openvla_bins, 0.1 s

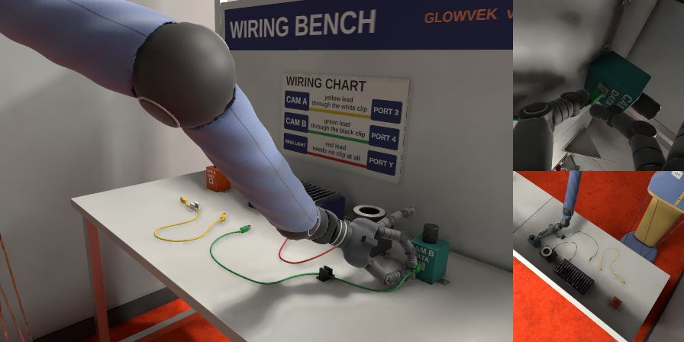R 356 214 953, 90 39 21, 32 -90 30, 66, tips 0 -26 179, 15 127 155, -15 -2 167. Base. Camera 518, 1 -96 -28

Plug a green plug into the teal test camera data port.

128 129 128 128 128 128 84 128 128 128 128 128 128 128 128 128 128 128 128
